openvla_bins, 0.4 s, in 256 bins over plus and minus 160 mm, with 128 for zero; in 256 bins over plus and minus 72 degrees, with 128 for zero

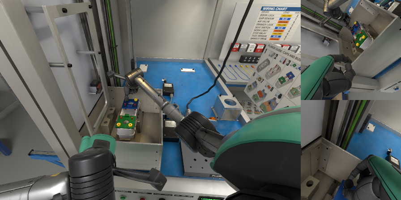R -134 -16 785, -26 77 58, -1 -60 80, 8, tips 16 31 124, 15 63 125, 7 44 70, -10 40 62, -21 40 56. L -134 172 376, -37 70 61, 4 67 -74, 0, tips 33 -78 95, 29 -110 121, 5 -40 64, -10 -37 59, -22 -38 54. Base. Head -36 36. Camera 1438, 1 -80 -60

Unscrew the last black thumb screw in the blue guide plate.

127 129 128 142 91 66 0 128 129 128 129 128 128 128 128 126 128 128 126 128 129 126 128 128 128 128 128 128 0 128 128 128 128 128 128 128 128 128 128 128 128 128 128 128 128 128 128 128 128
